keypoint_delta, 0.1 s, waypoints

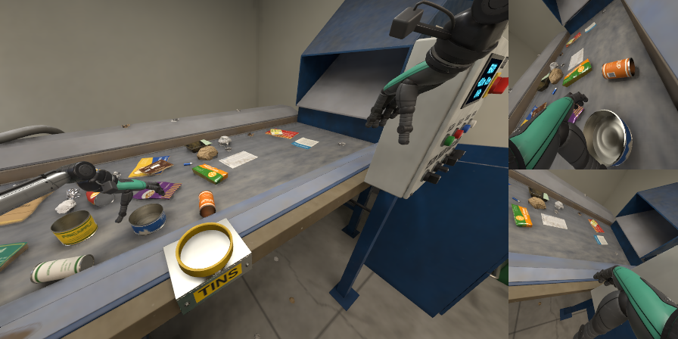R 292 114 375, 0 100 0, 6 0 100, 96, tips 15 -12 123, 21 106 124, 4 106 125, -13 107 122, -28 104 102. L -397 417 465, 0 100 0, -47 0 -88, 96, tips 15 32 111, 21 -125 111, 4 -125 113, -13 -125 110, -29 -120 89. Base. Camera 504, 0 49 87, 100 1 0

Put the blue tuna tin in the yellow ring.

R500500500 L499536500502501502502499502t500498502i500505503m500504503r500504503l501502503 B500500500
